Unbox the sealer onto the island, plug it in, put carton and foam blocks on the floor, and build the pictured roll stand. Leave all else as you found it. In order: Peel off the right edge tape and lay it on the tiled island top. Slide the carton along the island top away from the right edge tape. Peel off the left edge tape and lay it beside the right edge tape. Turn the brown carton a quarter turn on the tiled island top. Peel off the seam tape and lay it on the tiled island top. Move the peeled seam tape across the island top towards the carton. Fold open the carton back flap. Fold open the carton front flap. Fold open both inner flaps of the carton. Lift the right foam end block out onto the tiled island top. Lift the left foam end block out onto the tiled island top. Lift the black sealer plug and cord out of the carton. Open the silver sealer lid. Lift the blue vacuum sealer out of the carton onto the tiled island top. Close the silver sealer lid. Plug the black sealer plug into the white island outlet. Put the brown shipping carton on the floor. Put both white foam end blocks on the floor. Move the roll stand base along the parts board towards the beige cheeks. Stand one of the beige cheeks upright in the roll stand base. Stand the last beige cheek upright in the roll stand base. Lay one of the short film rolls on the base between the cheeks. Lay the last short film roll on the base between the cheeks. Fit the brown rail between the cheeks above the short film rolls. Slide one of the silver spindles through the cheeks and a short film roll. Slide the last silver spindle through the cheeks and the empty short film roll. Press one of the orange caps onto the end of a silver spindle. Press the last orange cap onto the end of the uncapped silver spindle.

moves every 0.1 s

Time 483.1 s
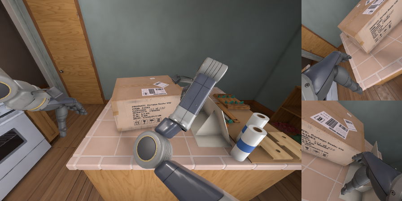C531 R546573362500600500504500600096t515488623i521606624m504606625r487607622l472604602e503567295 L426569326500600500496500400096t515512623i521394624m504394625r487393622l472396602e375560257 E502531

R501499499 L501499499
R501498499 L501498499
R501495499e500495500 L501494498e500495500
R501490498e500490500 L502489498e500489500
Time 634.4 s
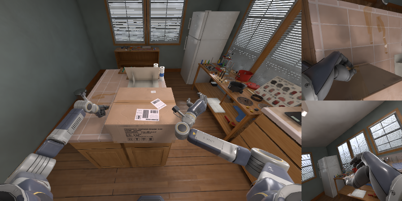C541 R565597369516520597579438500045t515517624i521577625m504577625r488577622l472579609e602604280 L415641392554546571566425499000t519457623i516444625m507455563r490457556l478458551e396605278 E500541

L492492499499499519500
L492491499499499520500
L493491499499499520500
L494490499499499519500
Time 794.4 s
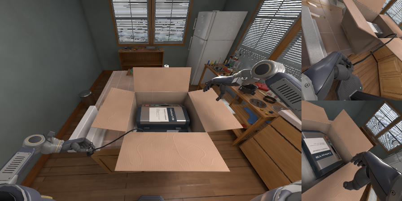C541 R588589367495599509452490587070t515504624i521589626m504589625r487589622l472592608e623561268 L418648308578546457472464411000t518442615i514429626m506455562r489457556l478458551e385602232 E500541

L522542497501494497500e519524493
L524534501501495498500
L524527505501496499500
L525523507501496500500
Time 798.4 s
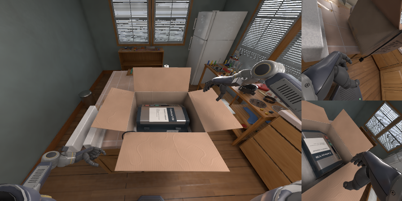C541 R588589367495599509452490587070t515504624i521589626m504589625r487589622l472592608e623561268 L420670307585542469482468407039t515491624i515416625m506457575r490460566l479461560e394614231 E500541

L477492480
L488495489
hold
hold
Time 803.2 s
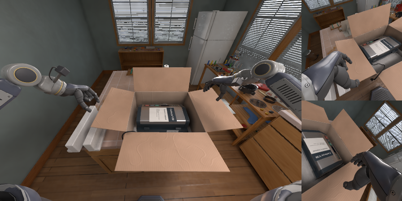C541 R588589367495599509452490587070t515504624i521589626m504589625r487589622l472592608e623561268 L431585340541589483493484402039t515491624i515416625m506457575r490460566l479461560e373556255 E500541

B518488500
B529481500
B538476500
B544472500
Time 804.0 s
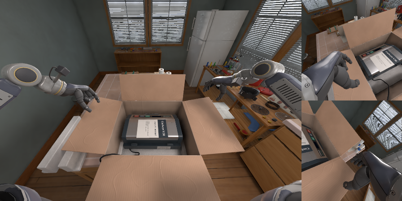C541 R588590366495600509452490587070t515504624i521589626m504589625r487589622l472592608e622561266 L431585340541589482493484402039t515491624i515416625m506457575r490460566l479461560e372556253 E500541

B529482500
B519488500
B509494500
hold
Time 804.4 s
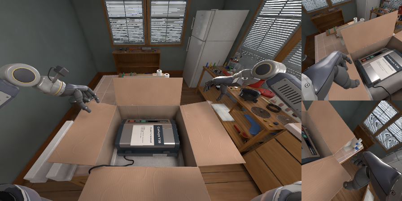C541 R588590366495600509452490587070t515504624i521589626m504589625r487589622l472592608e622561265 L430585339541589482493484402039t515491624i515416625m506457575r490460566l479461560e372556252 E500541

hold
hold
hold
hold
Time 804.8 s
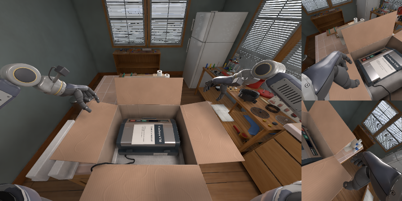C541 R588589367495599509452490587070t515504624i521589626m504589625r487589622l472592608e624561269 L431584340542589483493484401039t515491624i515416625m506457575r490460566l479461560e374556256 E500541

hold
hold
hold
hold
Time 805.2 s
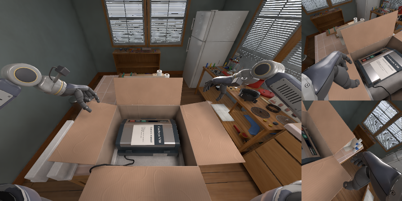C541 R588589367495600509452490587070t515504624i521589626m504589625r487589622l472592608e623561267 L431585340541589482493484402039t515491624i515416625m506457575r490460566l479461560e373556254 E500541

hold
Lt509494501i500493499m500500503r500500501
Lt538475496i502476496m499494524r499501512l500500502
Lt553451481i506458486m497457549r497484541l498498521
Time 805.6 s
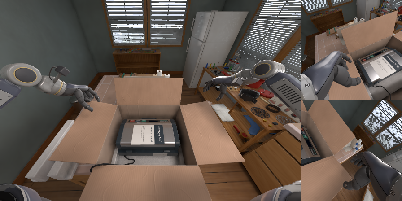C541 R588589367495599509452490587070t515504624i521589626m504589625r487589622l472592608e623561268 L431584340541589483493484402038t522487625i515411625m507457578r490460567l479461560e374556255 E500541

Lt542434463i508456478m495406532r493437550l489468543
Lt505431454i509471481m499405501r493403521l484430531
Lt486453467i506487489m504443481r495417487l483422499
Lt482477485i503494493m503481487l489451481
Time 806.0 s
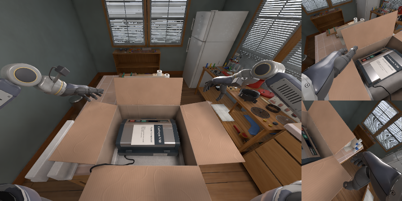C541 R588589367495599509452490587070t515504624i521589626m504589625r487589622l472592608e623561268 L431585340541589483493484402029t566403577i526361602m503356610r482368610l463395600e373556255 E500541

Lt490494499i501495494m502493494r500488488l498483486
Lt495498500m500495495r500496496
Rt510506501i500507499m500502500 Lm500496496l500499498
R500500499t539527497i501521495m500517501r500508500l500502499
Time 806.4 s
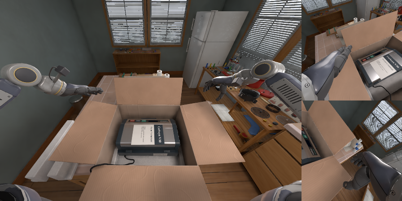C541 R588589367495599509452490587070t518506625i522591626m504590625r487589622l472592608e623561268 L431585340541589483493484402029t555396574i527357597m504348603r482355598l460378586e373556255 E500541

Rt554552481i503538484m500538495r499519498l497507497
Rt541570463i504540477m500546487r497540487l492520489
Rt502572454m501542478r496543479l490526483
Rt486548467i502511491r497526485l491523481
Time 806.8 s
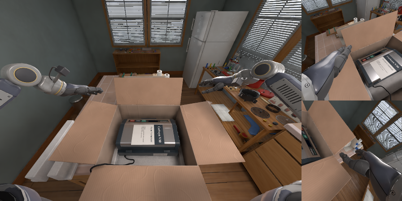C541 R588589367495599509452490587044t573580590i525636604m504641613r484631610l465610599e623561268 L431585340541589483493484402029t555396574i527357596m504347602r482355598l460377585e373556255 E500541

Rt485523484i501507492m500512489r499510492l496511489
Rt492507495r499506493
Rt495503499i501504496m500502498l499503496
R495500498497505503500t497501500l499503496 L502500501498497498500
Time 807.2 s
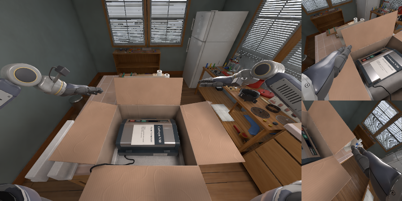C541 R588589367495599509452490587030t557603574i527643597m504653602r482644598l461619590e623561268 L431585340541589483493484402029t555396574i527357596m504347602r482355598l460377585e373556255 E500541

R490500497494510506500r500501499 L505500504495493497500
R485500497491514508500 L508501506493490496500
R483501496489517509500 L509501507493488494500
R482501496489518510500e497489506 L509501507492487494500
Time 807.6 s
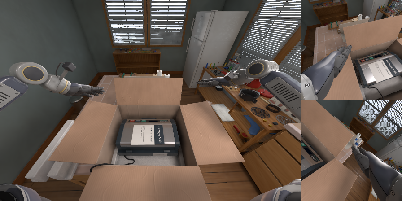C541 R583590366486599500469496595030t556604574i527644597m504654602r482645597l461619590e622558270 L434585343548585481503476403029t555396574i527357596m504347602r482355598l460377585e374554259 E500541

R481501496489519511500e497488505 L510501507492487494500
R481501495488519511500 L510501507492487494500
R482502495488518511500 L510502507492487494500
R481502496489518510500 L510503507492487494500e505492512
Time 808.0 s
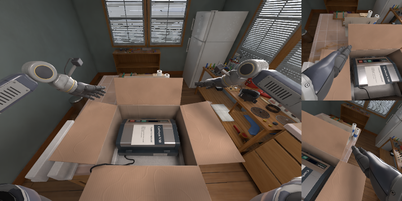C541 R573591364466593488500513599030t556604574i527644597m504654602r482645597l461619589e621554272 L439586347561577482521461410029t555396574i527356596m504347602r482355598l460377585e376551263 E500541

R480503497489519510500 L510504507491487494500
R480503497489519511500 L509504508492487494500
R479503497488518511500e495494508 L510504508492487494500
R479503497488518511500e494494510 L510505507492487494500
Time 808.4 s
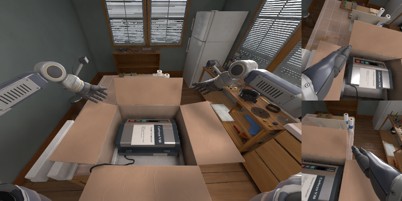C541 R563592363447584484524532592030t556604574i527644597m504654602r482645597l461620589e619551275 L444587351572568485534447422029t555396574i527356596m504347602r482355598l460377585e378549268 E500541

R479504497489519511500e494496510 L510506507492487494500e505503514
R478505497489519510500 L510506508492487494500e504512515
R478504498489518510500 L510507507492487494500e505510515
R478504499488518511500 L510508508492487494500
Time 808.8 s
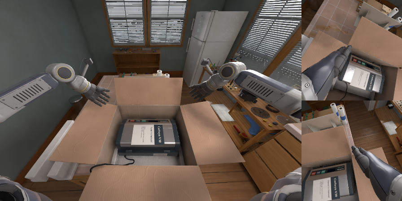C541 R552594362431571488541552575030t556604574i527644597m504654602r482645597l461620589e617549279 L449590355580560493543435438029t555396574i527356596m504347602r482355598l460377585e380552274 E500541

R478505499488519511500 L511509508491487494500
R478506499489519510500 L511509508491487494500
R478506499489518511500 L511509508492487494500
R478506500489518511500e493502511 L510510508492487495500
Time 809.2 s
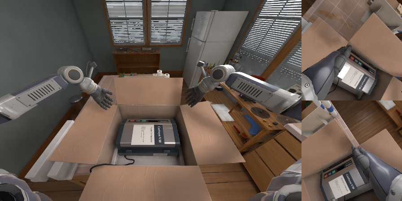C541 R542596363418557499549571550030t556604574i527644597m504654602r482645597l461620589e614551283 L454594360586551502547423457029t555396574i527356596m504347602r482355598l460377585e382553279 E500541

R478506500489518510500e493500510 L510510508492487495500
R480505499490516509500e493501510 L509508507493489495500
R484504499492513508500 L507506505495491496500
R491502499495508504500 L504503503497495497500
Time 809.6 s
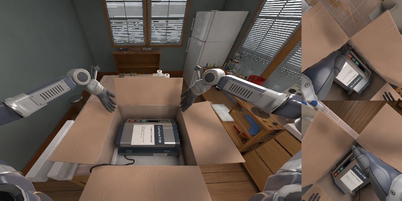C541 R533598364412546512547584526030t556604574i527644597m504654602r482645597l461620589e612551287 L458598364588546512547416474029t555396574i527356596m504347602r482355598l460377585e385554283 E500541

L501501500
hold
hold
hold
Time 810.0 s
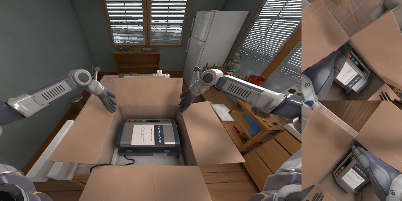C541 R532598364412545513547585524030t556604574i527644597m504654602r482645597l461620589e611551287 L458598364589545512546415475029t555396574i527356596m504347602r482355598l460377585e385555283 E500541

hold
hold
Rl499502497
L501499499
R501499499
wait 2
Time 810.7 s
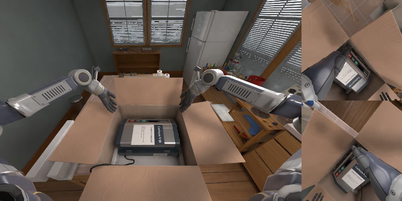C541 R532598364412545513547585524030t556604574i527644597m504654602r482645597l461620589e611551287 L459598365589545512546415475029t555396574i527356596m504347602r482355598l460377585e385554284 E500541

hold
R500507498 L501507498
R500515499 L501515499
R501521499 L501521499
